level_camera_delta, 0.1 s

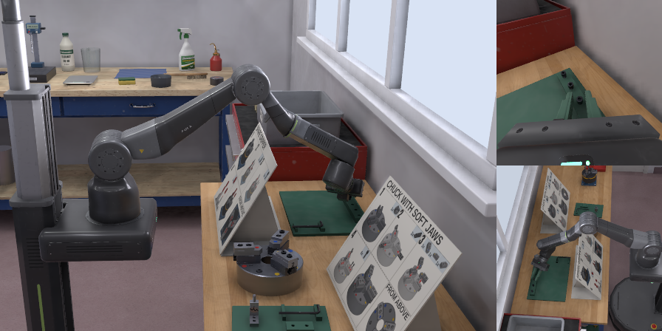R 341 752 1863, 31 55 77, 93 0 -37, 22. Base. Camera 805, 0 33 94, 100 -1 0

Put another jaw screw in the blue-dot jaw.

R500500500500500500478 B500500500
